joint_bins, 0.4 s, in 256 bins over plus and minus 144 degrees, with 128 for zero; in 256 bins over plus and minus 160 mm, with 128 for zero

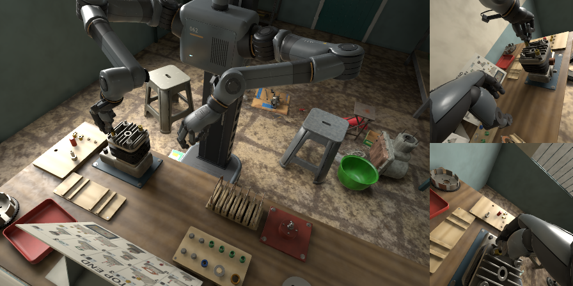R joints 94 52 -91 102 92 -99 161, 574 -148 199, 2 20 -98, -8 -98 -20, 0, tips 19 52 118, 25 59 125, 6 51 121, -13 42 57. L joints 76 91 -76 138 72 -47 40, 504 143 244, 0 0 -100, -82 57 0, 47, tips 17 -15 124, 26 -78 125, 6 -78 125, -13 -40 66. Torso joints 685. Base. Camera 1013 401 832, -65 -24 -72, -43 90 9

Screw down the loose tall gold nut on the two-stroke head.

128 128 128 128 128 128 128 64 126 102 134 130 142 131 128 140 131 128 128 132 128 128 128 128 128 128 128 126 128 128 128 128 128 128 128 128 128 128 128 128 128 128 128 128
